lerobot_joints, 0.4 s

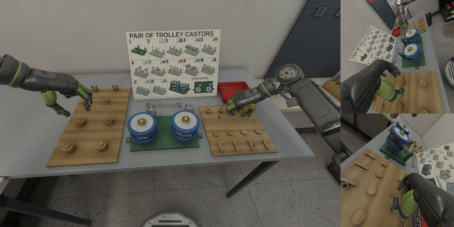R joints 54 49 -41 77 97 -88 -66, 505 -284 22, 0 1 -100, 10 99 1, 12, tips 18 28 106, 17 66 108, 6 43 74, -9 40 66, -22 39 60. L joints 77 79 -57 116 108 -73 -18, 398 279 177, 1 0 -100, -56 83 -1, 40, tips 15 -20 124, 24 -74 126, 7 -75 126, -10 -40 66, -22 -39 59. Torso joints 380. Base. Head 0 48. Camera 101 0 489, 67 0 -75, 0 -100 0
{"right_j1.pos": 53.7, "right_j2.pos": 48.6, "right_j3.pos": -40.9, "right_j4.pos": 77.1, "right_j5.pos": 97.0, "right_j6.pos": -88.1, "right_j7.pos": -65.6, "right_grip.pos": 13, "right_thumb_x.pos": 17.8, "right_thumb_y.pos": 27.5, "right_thumb_z.pos": 106.0, "right_index_x.pos": 17.4, "right_index_y.pos": 66.2, "right_index_z.pos": 107.8, "right_middle_x.pos": 6.4, "right_middle_y.pos": 43.5, "right_middle_z.pos": 74.1, "right_ring_x.pos": -9.5, "right_ring_y.pos": 39.8, "right_ring_z.pos": 65.5, "right_little_x.pos": -21.5, "right_little_y.pos": 38.9, "right_little_z.pos": 59.6, "left_j1.pos": 77.2, "left_j2.pos": 79.3, "left_j3.pos": -57.2, "left_j4.pos": 116.4, "left_j5.pos": 108.2, "left_j6.pos": -73.0, "left_j7.pos": -18.5, "left_grip.pos": 41, "left_thumb_x.pos": 14.7, "left_thumb_y.pos": -19.7, "left_thumb_z.pos": 124.1, "left_index_x.pos": 24.0, "left_index_y.pos": -73.9, "left_index_z.pos": 125.6, "left_middle_x.pos": 6.7, "left_middle_y.pos": -74.6, "left_middle_z.pos": 125.5, "left_ring_x.pos": -10.1, "left_ring_y.pos": -40.2, "left_ring_z.pos": 65.7, "left_little_x.pos": -21.5, "left_little_y.pos": -38.9, "left_little_z.pos": 59.5, "t1.pos": 380.0, "forward.pos": 0.0, "left.pos": 0.0, "turn_left.pos": 0.0, "pan.pos": 0.1, "tilt.pos": 48.1}

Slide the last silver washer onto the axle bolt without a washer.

{"right_j1.pos": 53.1, "right_j2.pos": 48.5, "right_j3.pos": -41.1, "right_j4.pos": 77.2, "right_j5.pos": 96.6, "right_j6.pos": -87.5, "right_j7.pos": -65.8, "right_grip.pos": 13, "right_thumb_x.pos": 17.2, "right_thumb_y.pos": 27.6, "right_thumb_z.pos": 106.1, "right_index_x.pos": 17.3, "right_index_y.pos": 66.1, "right_index_z.pos": 107.8, "right_middle_x.pos": 6.3, "right_middle_y.pos": 43.2, "right_middle_z.pos": 74.1, "right_ring_x.pos": -9.5, "right_ring_y.pos": 39.9, "right_ring_z.pos": 64.9, "right_little_x.pos": -21.4, "right_little_y.pos": 38.9, "right_little_z.pos": 59.7, "left_j1.pos": 77.2, "left_j2.pos": 79.3, "left_j3.pos": -57.2, "left_j4.pos": 116.4, "left_j5.pos": 108.2, "left_j6.pos": -73.0, "left_j7.pos": -18.4, "left_grip.pos": 41, "left_thumb_x.pos": 14.7, "left_thumb_y.pos": -19.8, "left_thumb_z.pos": 124.0, "left_index_x.pos": 24.0, "left_index_y.pos": -73.8, "left_index_z.pos": 125.7, "left_middle_x.pos": 6.8, "left_middle_y.pos": -74.5, "left_middle_z.pos": 125.5, "left_ring_x.pos": -10.2, "left_ring_y.pos": -40.2, "left_ring_z.pos": 65.2, "left_little_x.pos": -21.6, "left_little_y.pos": -39.0, "left_little_z.pos": 60.0, "t1.pos": 380.0, "forward.pos": 0.0, "left.pos": -0.1, "turn_left.pos": 0.0, "pan.pos": 0.2, "tilt.pos": 48.0}
